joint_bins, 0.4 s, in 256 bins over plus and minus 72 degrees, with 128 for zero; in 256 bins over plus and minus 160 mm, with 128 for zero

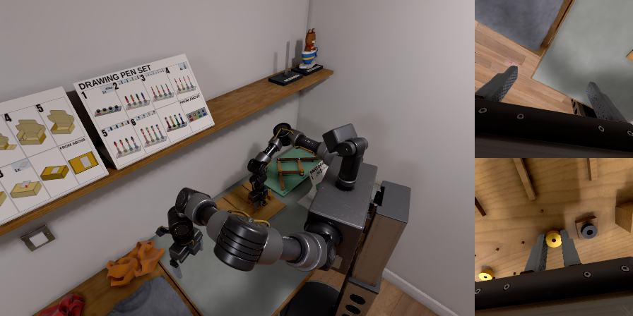R joints 91 22 -117 103 -64 -5 12, 486 -174 31, 0 0 -100, -38 -93 0, 22. L joints -21 139 21 108 -65 39 135, 447 448 360, 0 0 -100, 0 -100 0, 110. Torso joints 721. Base. Camera 7 826 1201, 42 -69 -59, -87 -49 -4

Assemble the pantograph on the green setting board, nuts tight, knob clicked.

131 129 129 131 126 130 130 1 128 128 128 128 128 128 128 255 128 128 128 128
